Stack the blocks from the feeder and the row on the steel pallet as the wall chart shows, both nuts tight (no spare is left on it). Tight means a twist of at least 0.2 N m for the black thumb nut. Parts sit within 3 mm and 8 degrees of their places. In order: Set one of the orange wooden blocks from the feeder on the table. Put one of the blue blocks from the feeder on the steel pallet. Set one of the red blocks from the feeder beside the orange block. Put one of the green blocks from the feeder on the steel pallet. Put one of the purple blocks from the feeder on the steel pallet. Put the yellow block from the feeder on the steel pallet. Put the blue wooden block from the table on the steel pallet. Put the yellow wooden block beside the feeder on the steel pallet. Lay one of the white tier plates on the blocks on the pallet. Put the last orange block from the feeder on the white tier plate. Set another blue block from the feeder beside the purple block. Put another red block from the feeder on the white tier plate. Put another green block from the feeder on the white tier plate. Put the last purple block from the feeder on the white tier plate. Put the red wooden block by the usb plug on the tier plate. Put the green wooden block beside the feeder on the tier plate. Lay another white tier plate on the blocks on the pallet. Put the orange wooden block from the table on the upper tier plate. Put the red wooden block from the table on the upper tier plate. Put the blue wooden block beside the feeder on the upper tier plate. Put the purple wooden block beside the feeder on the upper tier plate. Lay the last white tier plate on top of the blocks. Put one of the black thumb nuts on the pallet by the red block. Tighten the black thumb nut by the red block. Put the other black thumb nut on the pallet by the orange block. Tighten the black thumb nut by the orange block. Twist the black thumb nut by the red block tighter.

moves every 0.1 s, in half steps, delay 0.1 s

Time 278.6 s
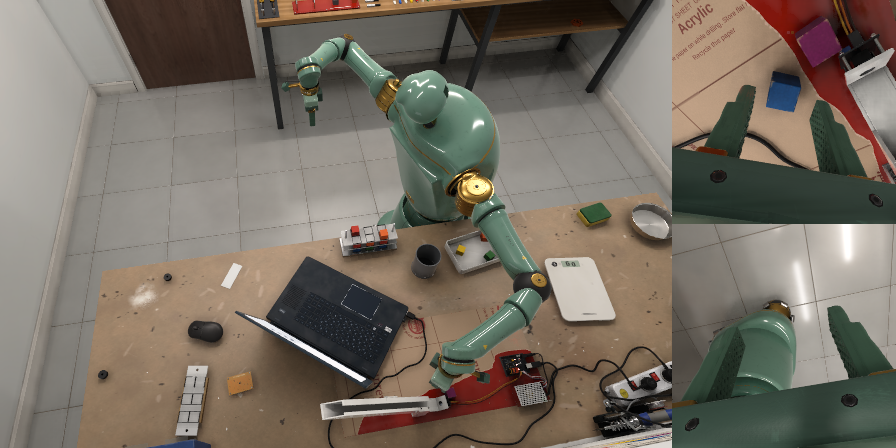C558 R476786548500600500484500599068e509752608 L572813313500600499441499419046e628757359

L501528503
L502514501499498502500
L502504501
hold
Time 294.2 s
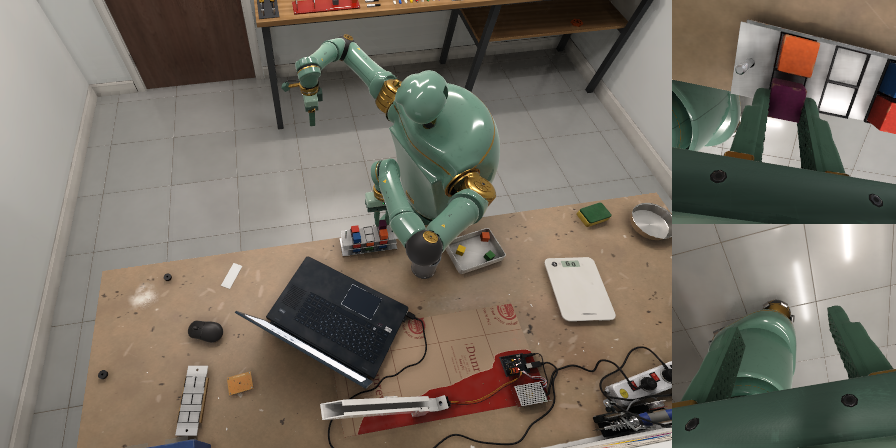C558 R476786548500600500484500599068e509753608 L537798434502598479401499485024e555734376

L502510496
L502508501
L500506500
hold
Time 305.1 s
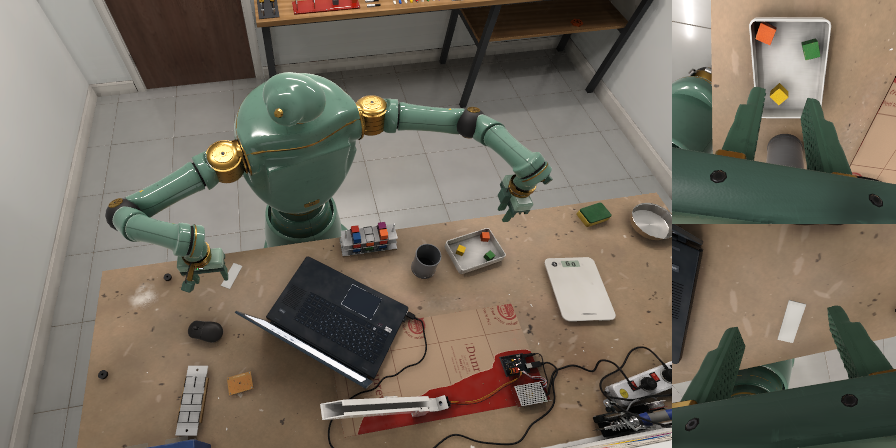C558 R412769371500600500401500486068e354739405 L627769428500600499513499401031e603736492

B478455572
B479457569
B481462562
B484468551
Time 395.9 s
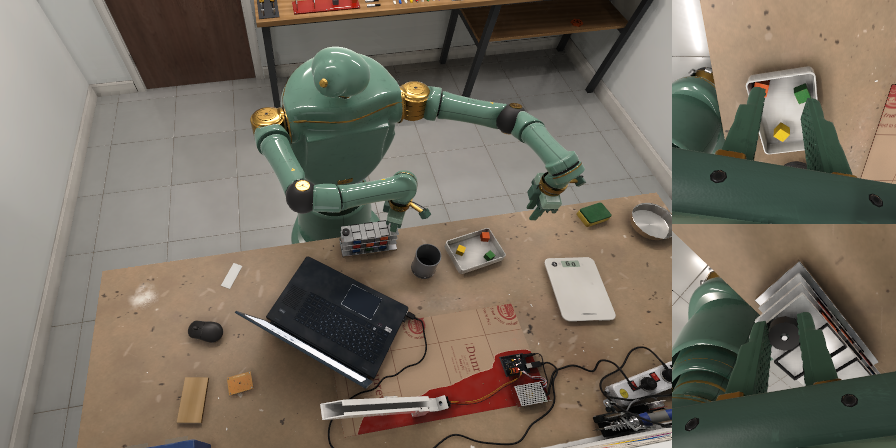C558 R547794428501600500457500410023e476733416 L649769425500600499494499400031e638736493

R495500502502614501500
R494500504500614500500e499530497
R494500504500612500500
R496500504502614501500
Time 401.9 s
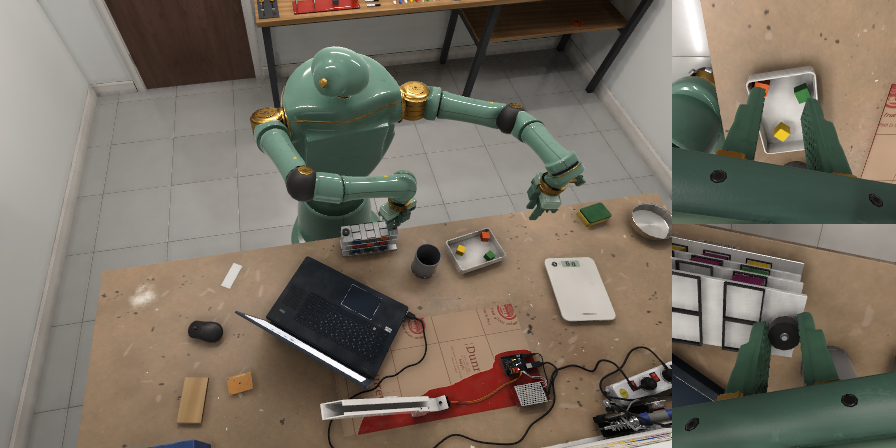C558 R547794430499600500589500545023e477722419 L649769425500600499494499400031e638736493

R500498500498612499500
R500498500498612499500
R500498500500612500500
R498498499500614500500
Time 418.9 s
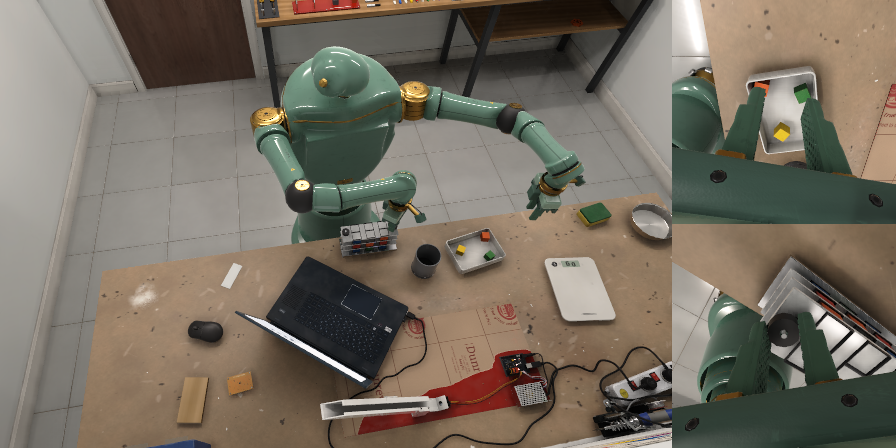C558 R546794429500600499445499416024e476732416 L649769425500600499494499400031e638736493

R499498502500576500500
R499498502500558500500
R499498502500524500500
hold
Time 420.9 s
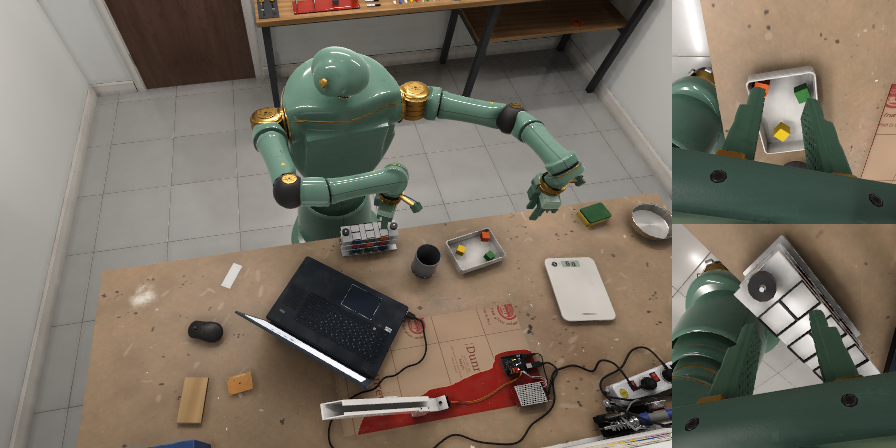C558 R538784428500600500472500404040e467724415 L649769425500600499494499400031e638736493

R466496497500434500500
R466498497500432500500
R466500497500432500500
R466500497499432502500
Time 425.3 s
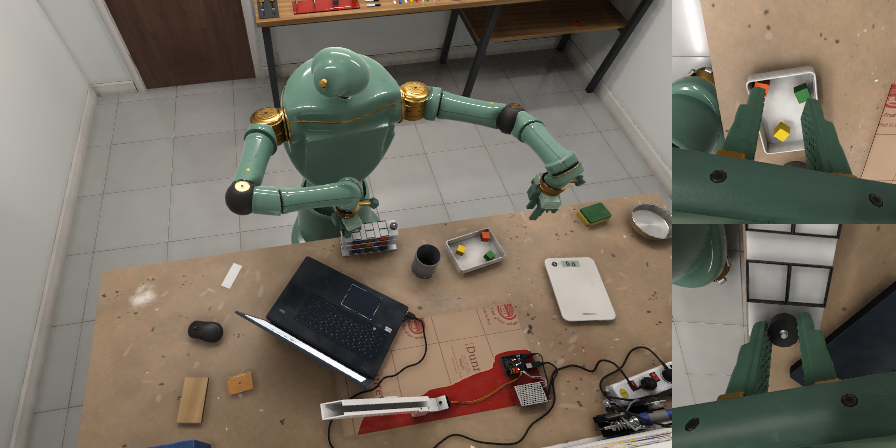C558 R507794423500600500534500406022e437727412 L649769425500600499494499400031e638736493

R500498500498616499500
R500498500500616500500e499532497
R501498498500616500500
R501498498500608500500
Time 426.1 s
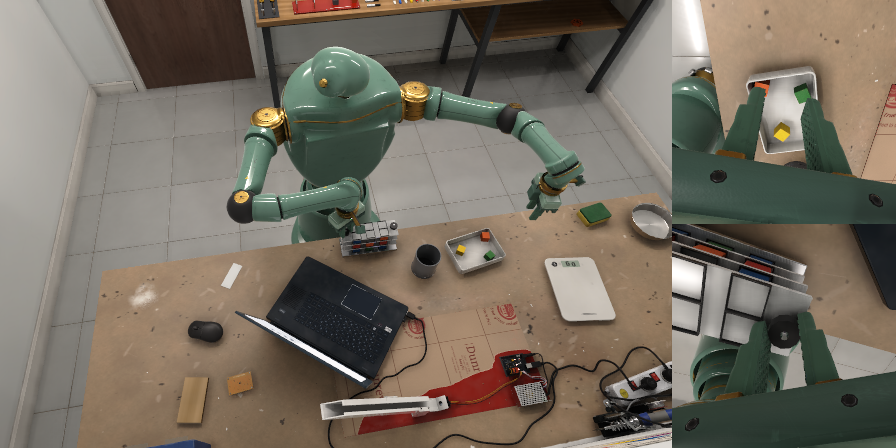C558 R507794423501600499423500437024e436736411 L649769425500600499494499400031e638736493

R497500501500544500500
R497500501500580500500
R498500499500562500500
R498500499500522500500
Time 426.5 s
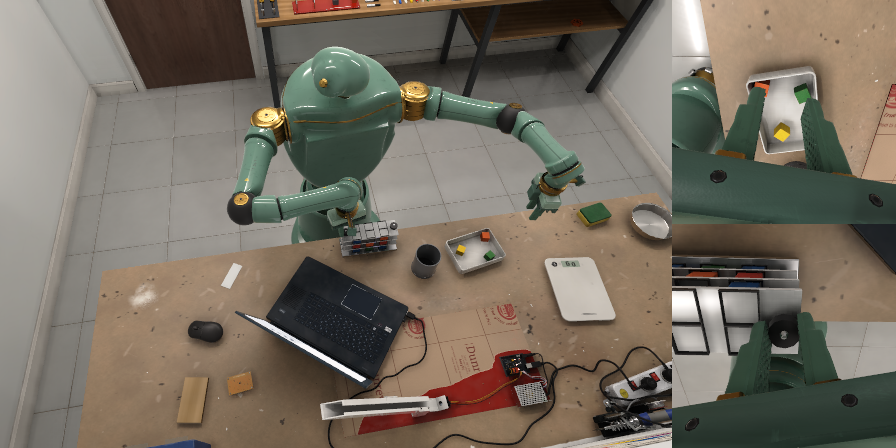C558 R507794423501600499406500466023e435739411 L649769425500600499494499400031e638736493

hold
hold
R498500499500504500518
hold
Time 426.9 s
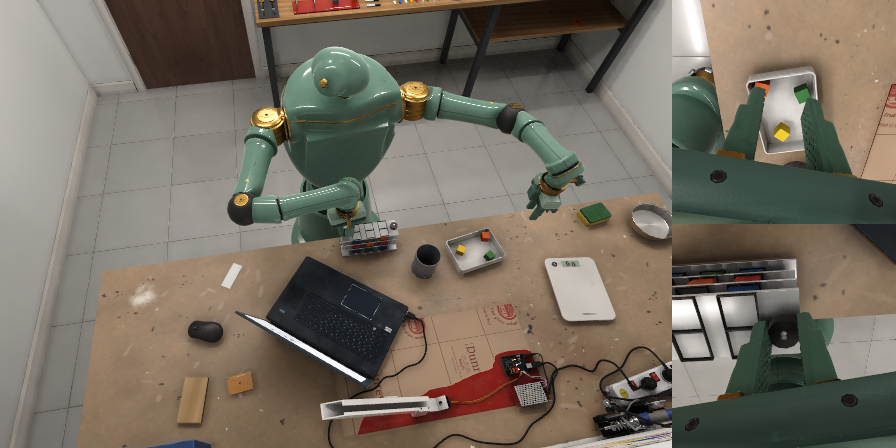C558 R507794423501600499405500470024e435739411 L649769425500600499494499400031e638736493

R499500502
hold
R499494502
R497474501
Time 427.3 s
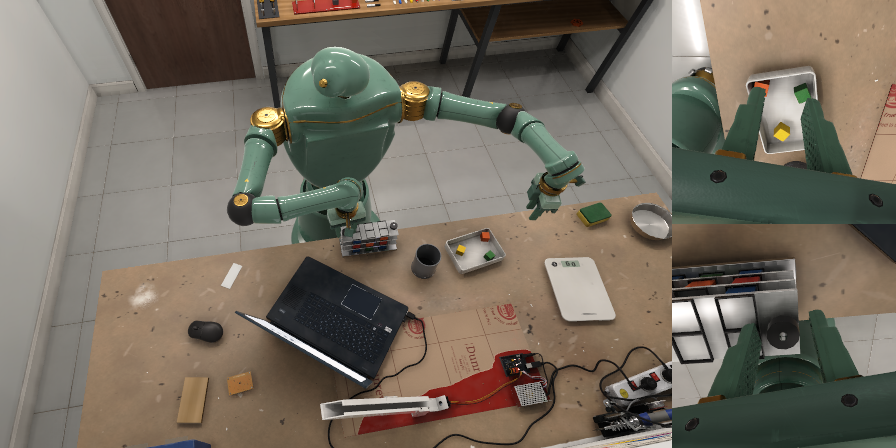C558 R506794423500600499404500471040e435739411 L649769425500600499494499400031e638736493

R494450504
R483428512
R470414521
R457410528
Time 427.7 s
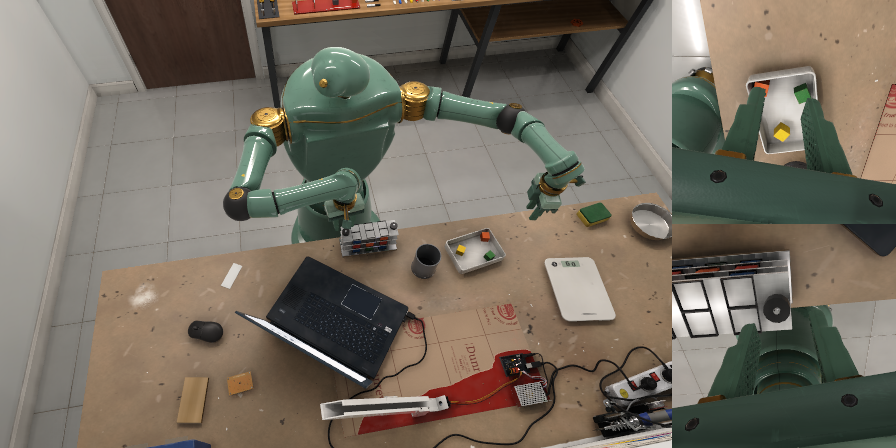C558 R504782424501600499404500471040e434734412 L649769425500600499494499400031e638736493

R448412532502500501529
R445418535
R446426533
R455440527
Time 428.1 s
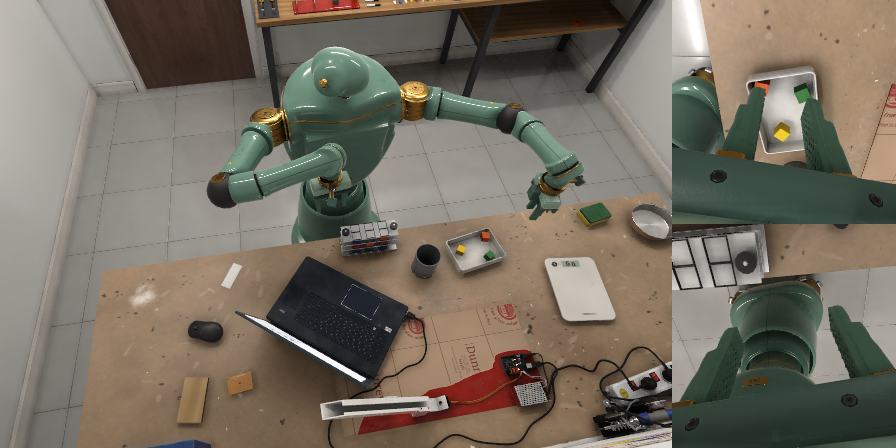C558 R493764431501600499404501471069e425723415 L649769425500600499494499400031e638736493

R467456522
R483476512
hold
hold
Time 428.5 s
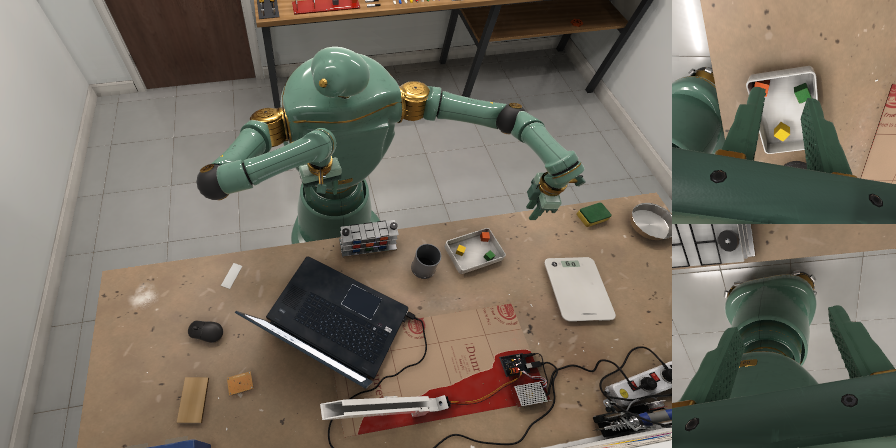C558 R488757434501600500404501471069e419718418 L649769425500600499494499400031e638736493

R499500502
hold
hold
hold
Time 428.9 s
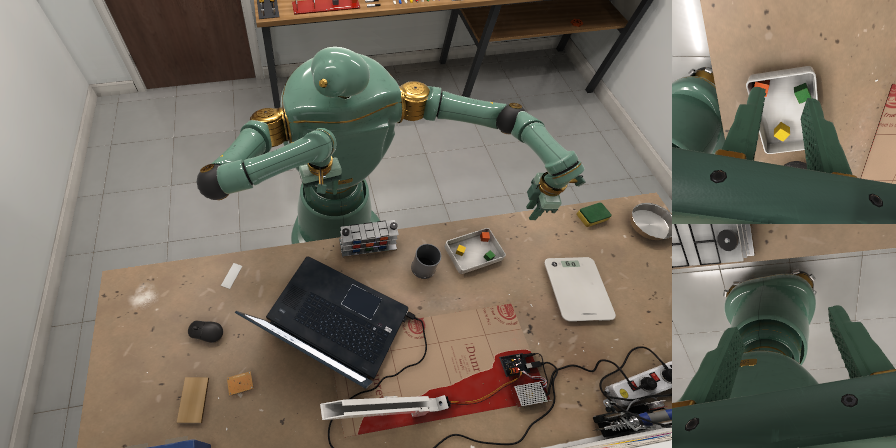C558 R488757434500600500404500471069e419718418 L649769425500600499494499400031e638736493

hold
hold
hold
hold
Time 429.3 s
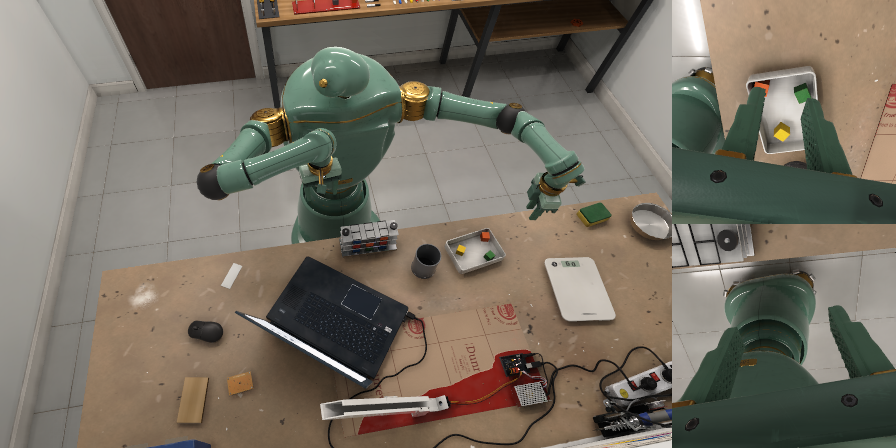C558 R488757434500600500404500471069e419718418 L649769425500600499494499400031e638736493

done
